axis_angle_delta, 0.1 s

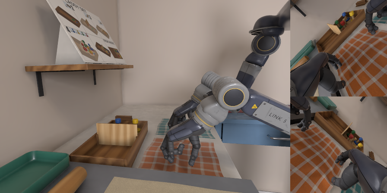R 439 2 846, 2 0 -100, 99 14 2, 44, tips 14 16 124, 25 75 127, 6 76 125, -9 39 65, -21 39 58. L 445 202 845, 2 -1 -100, -98 21 -2, 43, tips 13 -17 124, 25 -75 126, 6 -73 125, -10 -40 65, -21 -39 59. Base. Camera 444 668 1114, 21 -96 -17, -98 -21 -3

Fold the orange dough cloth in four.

right position: 0.2 -0.2 -0.2; gripper: 4.8; thumb: 0.1 -0.1 0.1; index: -0.1 0.3 -0.1; middle: 0.0 0.1 0.0; ring: 0.0 0.0 0.1; little: 0.0 0.0 0.1
left position: 0.3 0.1 -0.2; gripper: 4.6; thumb: 0.1 0.1 0.0; index: 0.0 -0.2 0.0; middle: 0.0 -0.4 0.0; ring: 0.0 0.0 0.0; little: 0.0 0.0 0.0
base: 0.0 0.0 0.0
